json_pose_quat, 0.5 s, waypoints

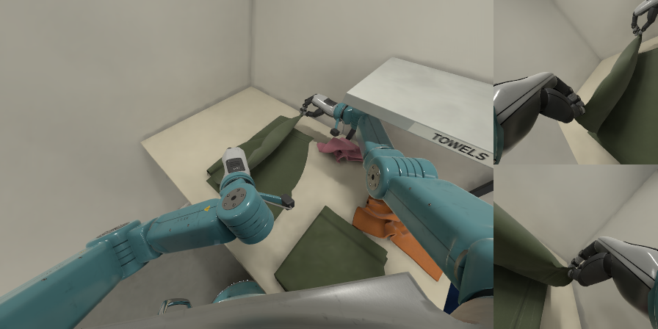R 723 -333 112, 53 31 -79, 68 40 62, 0, tips 15 45 122, 21 56 126, 3 51 124. L 424 -19 171, 42 5 -91, -90 -10 -42, 0, tips 16 -41 123, 21 -52 125, 7 -50 124. Base. Head -8 52. Camera 142 -11 556, 61 -8 -79, -14 -99 0
{"right": {"position": [0.723, -0.333, 0.112], "rotation": [0.162, 0.469, 0.821, 0.283], "gripper": 0.000, "thumb": [0.015, 0.045, 0.122], "index": [0.021, 0.056, 0.126], "middle": [0.003, 0.051, 0.124]}, "left": {"position": [0.424, -0.019, 0.171], "rotation": [0.161, -0.727, 0.652, -0.145], "gripper": 0.000, "thumb": [0.016, -0.041, 0.123], "index": [0.021, -0.052, 0.125], "middle": [0.007, -0.050, 0.124]}, "base": [0.000, 0.000, 0.000], "head": [-0.139, 0.909]}

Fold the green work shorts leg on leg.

{"right": {"position": [0.732, -0.327, 0.113], "rotation": [0.163, 0.470, 0.820, 0.283], "thumb": [0.020, 0.076, 0.104], "index": [0.019, 0.030, 0.112], "middle": [0.005, 0.042, 0.118]}, "left": {"position": [0.424, -0.020, 0.170], "rotation": [0.161, -0.726, 0.652, -0.145], "thumb": [0.020, -0.075, 0.104], "index": [0.019, -0.027, 0.111], "middle": [0.005, -0.041, 0.118]}, "base": [-0.009, -0.007, 0.000]}
